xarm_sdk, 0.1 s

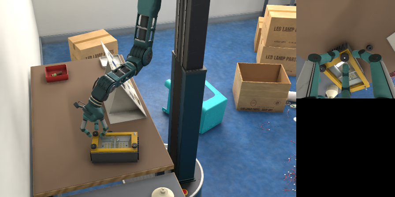R 403 262 97, 0 -1 -100, -95 -31 0, 40, tips 0 -29 152, 25 14 152, -24 14 152. Base. Camera 463 1443 1117, -20 -79 -58, -97 25 0
arm.set_servo_cartesian([403.4, 262.4, 97.5, 179.8, -0.4, -71.9])
arm.set_gripper_position(232)
arm.move_thumb(0.0, -28.7, 152.3)
arm.move_index(24.8, 14.3, 152.4)
arm.move_middle(-24.2, 14.0, 152.2)
base.move(0.0, 0.0, 0.0)

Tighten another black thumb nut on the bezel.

arm.set_servo_cartesian([404.2, 263.0, 95.4, 179.8, 0.1, -60.4])
arm.set_gripper_position(234)
arm.move_thumb(0.0, -28.8, 152.3)
arm.move_index(24.9, 13.8, 152.4)
arm.move_middle(-24.4, 14.3, 151.4)
base.move(-0.1, 0.0, 0.0)
